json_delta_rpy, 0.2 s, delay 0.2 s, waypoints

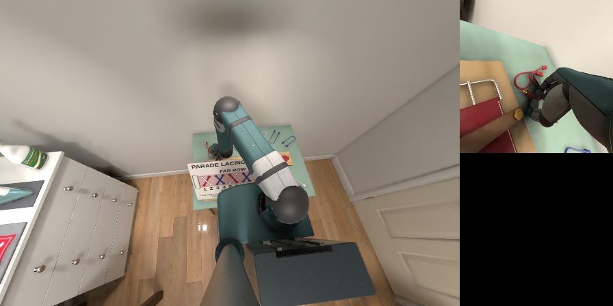R 497 204 -4, 5 -8 -100, 86 52 0, 0, tips 17 35 106, 19 55 108, 7 43 74. Base. Head -6 63. Camera 3 167 965, 45 -4 -89, -10 -100 0

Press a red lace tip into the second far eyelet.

{"arm": {"position": {"x": -1.2, "y": -0.7, "z": -1.3}, "rotation": {"roll": 0.1, "pitch": 0.6, "yaw": -0.8}, "thumb": {"thumb_x": 0.0, "thumb_y": -3.8, "thumb_z": 0.0}, "index": {"index_x": 0.4, "index_y": -6.5, "index_z": -1.1}, "middle": {"middle_x": -0.1, "middle_y": 0.5, "middle_z": -0.5}}}
